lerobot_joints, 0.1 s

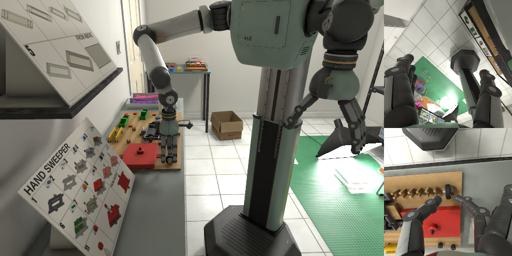R joints 74 42 -109 107 -64 -19 106, 422 -206 879, -1 0 -100, 70 72 0, 24, tips 0 -22 145, 23 102 129, 0 20 147, -23 100 131. L joints -30 133 20 119 -57 23 -125, 455 359 1159, 0 0 -100, 0 -100 0, 126, tips 0 76 145, 23 -74 147, 0 -74 147, -23 -74 147. Torso joints 883. Base. Camera 1032 502 1400, -66 -63 -41, -69 72 0
{"right_j1.pos": 74.3, "right_j2.pos": 42.1, "right_j3.pos": -109.4, "right_j4.pos": 106.7, "right_j5.pos": -64.1, "right_j6.pos": -19.3, "right_j7.pos": 106.2, "right_grip.pos": 19, "right_thumb_x.pos": 0.0, "right_thumb_y.pos": -21.6, "right_thumb_z.pos": 145.1, "right_index_x.pos": 23.0, "right_index_y.pos": 102.2, "right_index_z.pos": 129.3, "right_middle_x.pos": 0.0, "right_middle_y.pos": 20.1, "right_middle_z.pos": 146.9, "right_ring_x.pos": -23.0, "right_ring_y.pos": 100.1, "right_ring_z.pos": 131.4, "left_j1.pos": -30.2, "left_j2.pos": 132.8, "left_j3.pos": 20.3, "left_j4.pos": 119.0, "left_j5.pos": -56.7, "left_j6.pos": 23.0, "left_j7.pos": -124.9, "left_grip.pos": 100, "left_thumb_x.pos": 0.0, "left_thumb_y.pos": 75.7, "left_thumb_z.pos": 144.9, "left_index_x.pos": 23.0, "left_index_y.pos": -74.1, "left_index_z.pos": 146.5, "left_middle_x.pos": 0.0, "left_middle_y.pos": -74.1, "left_middle_z.pos": 146.5, "left_ring_x.pos": -23.0, "left_ring_y.pos": -74.1, "left_ring_z.pos": 146.5, "t1.pos": 882.8, "forward.pos": 0.0, "left.pos": 0.0, "turn_left.pos": 0.0}

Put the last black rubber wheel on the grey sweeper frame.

{"right_j1.pos": 74.3, "right_j2.pos": 42.3, "right_j3.pos": -109.4, "right_j4.pos": 106.5, "right_j5.pos": -63.8, "right_j6.pos": -19.3, "right_j7.pos": 105.8, "right_grip.pos": 19, "right_thumb_x.pos": 0.0, "right_thumb_y.pos": -21.8, "right_thumb_z.pos": 145.0, "right_index_x.pos": 23.0, "right_index_y.pos": 102.3, "right_index_z.pos": 129.3, "right_middle_x.pos": 0.0, "right_middle_y.pos": 20.2, "right_middle_z.pos": 146.9, "right_ring_x.pos": -23.0, "right_ring_y.pos": 103.9, "right_ring_z.pos": 127.6, "left_j1.pos": -30.2, "left_j2.pos": 132.8, "left_j3.pos": 20.3, "left_j4.pos": 119.0, "left_j5.pos": -56.6, "left_j6.pos": 23.0, "left_j7.pos": -124.9, "left_grip.pos": 100, "left_thumb_x.pos": 0.0, "left_thumb_y.pos": 75.8, "left_thumb_z.pos": 144.9, "left_index_x.pos": 23.0, "left_index_y.pos": -74.1, "left_index_z.pos": 146.5, "left_middle_x.pos": 0.0, "left_middle_y.pos": -74.1, "left_middle_z.pos": 146.5, "left_ring_x.pos": -23.0, "left_ring_y.pos": -74.1, "left_ring_z.pos": 146.5, "t1.pos": 882.8, "forward.pos": 0.0, "left.pos": -0.2, "turn_left.pos": 0.0}
